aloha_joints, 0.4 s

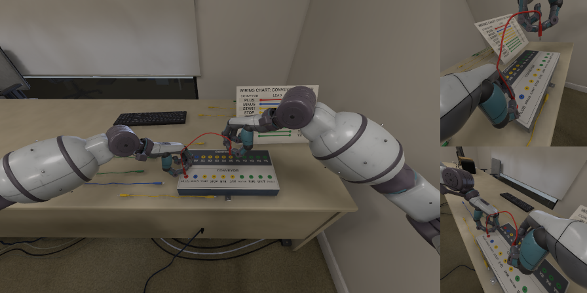R joints 75 45 -44 123 68 -72 35, 614 -38 214, -21 31 -93, 83 56 0, 0, tips 25 44 133, 27 69 135, 8 56 79. L joints 77 61 -63 116 82 -47 10, 617 144 93, -20 -28 -94, -75 66 -3, 0, tips 24 -44 133, 27 -69 136, 9 -56 78. Torso joints 412. Base. Head 0 45. Camera 226 0 626, 71 0 -71, 0 -100 0
[1.351, 1.068, -1.097, 2.025, 1.431, -0.824, 0.181, 0.00, 0.024, -0.044, 0.133, 0.027, -0.069, 0.136, 0.009, -0.056, 0.078, 1.307, 0.778, -0.772, 2.153, 1.188, -1.264, 0.613, 0.00, 0.025, 0.044, 0.133, 0.027, 0.069, 0.135, 0.008, 0.056, 0.079, 0.412, 0.000, 0.000, 0.000, -0.001, 0.787]

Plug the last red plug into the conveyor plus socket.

[1.348, 1.057, -1.099, 2.006, 1.445, -0.828, 0.169, 0.00, 0.027, -0.061, 0.124, 0.031, -0.051, 0.125, 0.009, -0.056, 0.078, 1.307, 0.778, -0.772, 2.153, 1.188, -1.264, 0.613, 0.00, 0.027, 0.062, 0.123, 0.031, 0.052, 0.125, 0.008, 0.056, 0.079, 0.412, 0.000, 0.000, 0.000, 0.000, 0.787]
